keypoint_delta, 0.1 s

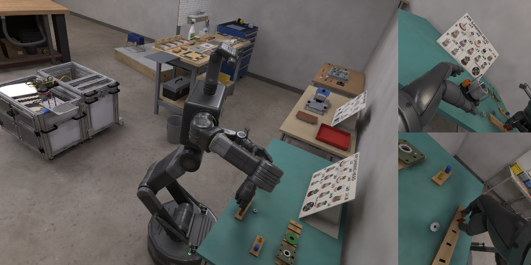R 365 970 826, 0 100 0, -51 0 -86, 6, tips 15 31 125, 16 62 126, 6 44 74, -10 40 66, -22 39 59. L 510 936 1158, -2 9 -100, -100 0 2, 96, tips 15 12 123, 21 -106 124, 4 -106 125, -13 -107 122, -28 -104 102. Base. Camera 1840, 8 56 82, 99 -14 0

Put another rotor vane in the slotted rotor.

R500500500498499496502499504t500503500i500497500m500500500r500500500l500499499 L500500500500500500500500500 B500500500
